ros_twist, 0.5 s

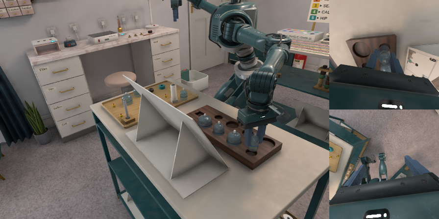R 389 -235 337, 0 0 -100, 0 -100 0, 110. L 28 791 83, 0 0 -100, 91 42 0, 33. Base. Camera 185 1397 558, 18 -85 -50, -98 -16 -9

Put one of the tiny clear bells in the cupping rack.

right_twist: {linear: {x: 0.000, y: 0.000, z: 0.000}, angular: {x: 0.00, y: 0.00, z: 0.00}}
right_gripper: {position: 0.110}
left_twist: {linear: {x: 0.005, y: 0.000, z: -0.039}, angular: {x: 0.00, y: 0.00, z: 0.00}}
left_gripper: {position: 0.022}
cmd_vel: {linear: {x: 0.000, y: 0.000}, angular: {z: 0.000}}
